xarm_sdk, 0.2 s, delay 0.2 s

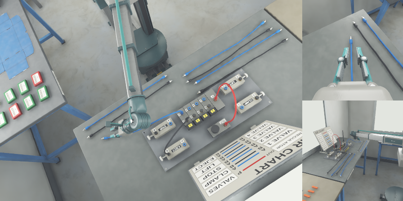R 809 -476 70, -31 -69 -65, -90 44 -4, 21. Base. Camera 1158 -243 1066, -36 1 -93, 51 84 -19
arm.set_servo_cartesian([809.2, -476.1, 70.1, -176.7, -49.2, -118.6])
arm.set_gripper_position(184)
base.move(0.0, 0.0, 0.0)

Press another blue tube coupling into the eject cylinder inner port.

arm.set_servo_cartesian([807.9, -494.5, 53.2, -180.1, -52.0, -113.5])
base.move(0.1, 0.0, 0.0)
